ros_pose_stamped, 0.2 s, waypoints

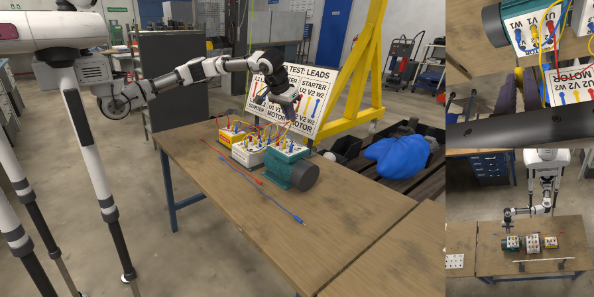R 753 -415 299, 46 -9 -88, 5 100 -8, 11. Base. Camera 96 -963 610, 49 74 -47, 83 -55 -1
pose: {position: {x: 0.7532, y: -0.4151, z: 0.2986}, orientation: {x: 0.015, y: 0.971, z: -0.044, w: 0.236}}
gripper: {position: 0.0114}
base: {forward: 0.0000, left: 0.0000, turn_left: 0.000}

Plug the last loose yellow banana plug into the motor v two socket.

pose: {position: {x: 0.7875, y: -0.4162, z: 0.2702}, orientation: {x: 0.058, y: 0.957, z: -0.026, w: 0.283}}
gripper: {position: 0.0005}
